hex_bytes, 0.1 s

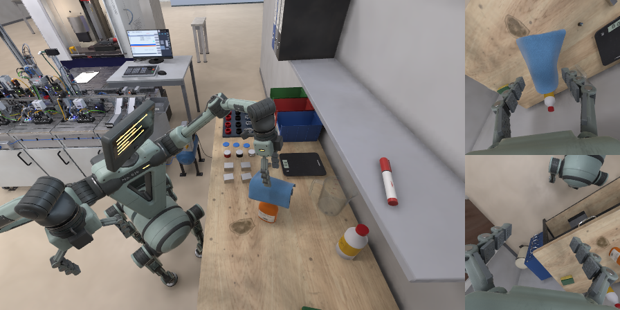R -360 549 223, 0 100 0, 71 0 71, 116. L 115 541 475, 19 98 -9, 42 0 91, 80. Camera 826, -2 69 73, 100 4 0

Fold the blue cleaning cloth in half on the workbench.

80080080080080080000080880786C7FA8027F356A
